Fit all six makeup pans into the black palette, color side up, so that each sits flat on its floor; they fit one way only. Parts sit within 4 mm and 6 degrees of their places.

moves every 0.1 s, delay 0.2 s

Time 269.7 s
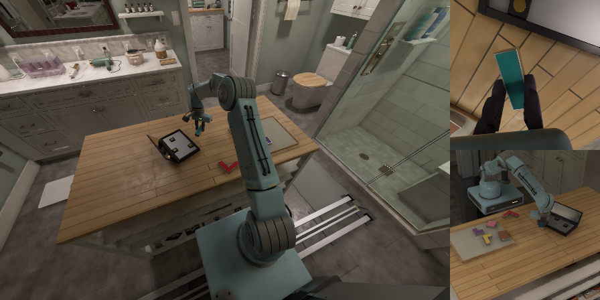C550 R461643405493596474403500525025e509561357

R462502482500466500500
R460503481500466500500
R457503479500467500500
R458504480500470499500
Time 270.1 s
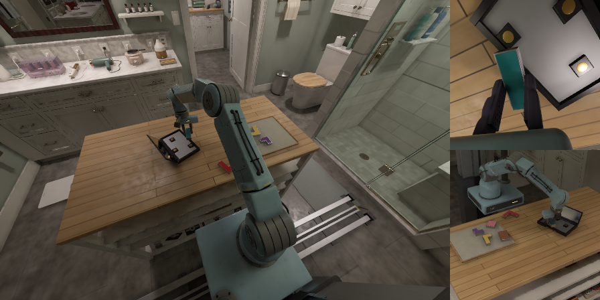C550 R447643398505596474402500480025e497566356

R461506482500474500500
R469507485500484500500e478515494
R478507488500493500500
R487505494
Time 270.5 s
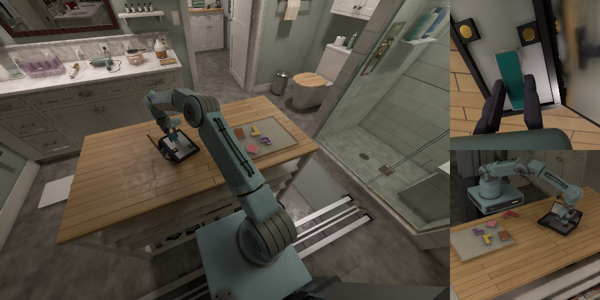C550 R427646389517596479423500436025e482573352

R494504497500499500500
hold
hold
hold
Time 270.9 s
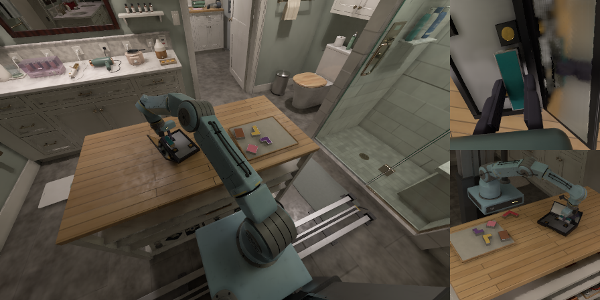C550 R422648386518596480426500433025e477577351

R500502499
R500504498500501501500
R500505499
R500505500
R499506500
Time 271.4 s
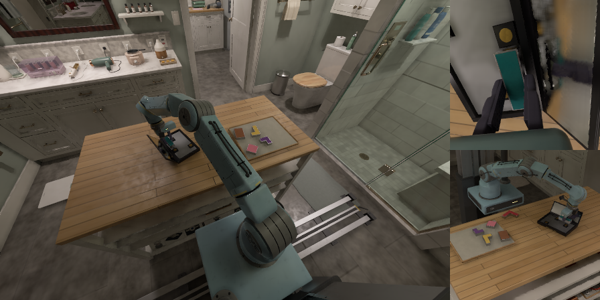C550 R422649386518596480425500433025e477577351

R500506499
R501505499
R501504499
R500503500
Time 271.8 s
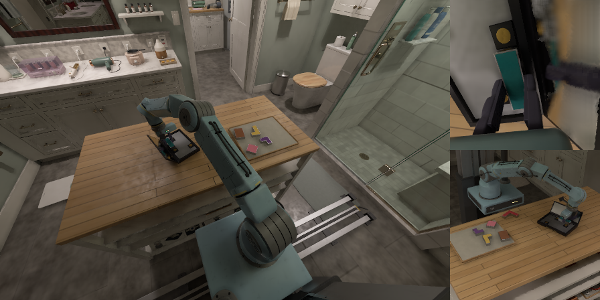C550 R422652385517596480425499434025e477578351

hold
hold
R500501500500500500515
R500501500500500500505
